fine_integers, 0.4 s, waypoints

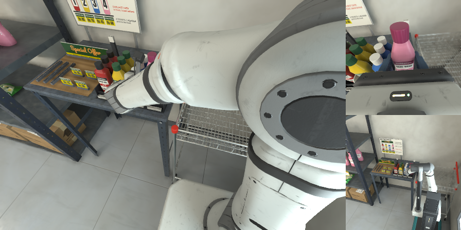R 434 363 1048, 93 0 -37, -1 -100 0, 58. Base. Camera -5 170 1413, 59 16 -79, 27 -96 0
43358,36349,104769,26022,-93,17589,5754,0,0,0

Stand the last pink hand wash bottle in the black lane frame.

44152,36375,99261,26008,-92,17591,4757,-4,14,-1
